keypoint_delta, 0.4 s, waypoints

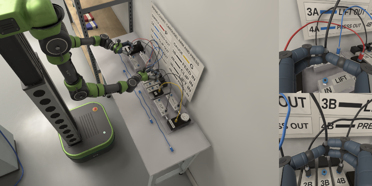R 137 1165 915, 95 13 29, 31 -14 -94, 3, tips 0 -9 127, 12 12 131, -12 11 131. L -39 1164 1147, 99 10 8, 7 8 -99, 3, tips 0 9 126, 12 -10 131, -12 -11 131. Base. Camera 2105, 0 84 54, 100 0 0

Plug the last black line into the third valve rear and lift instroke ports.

R500537500502490497499492505t500515490i500485491m500485490 L500536498501493507501494498t500486490i500514491m500515490 B500500500
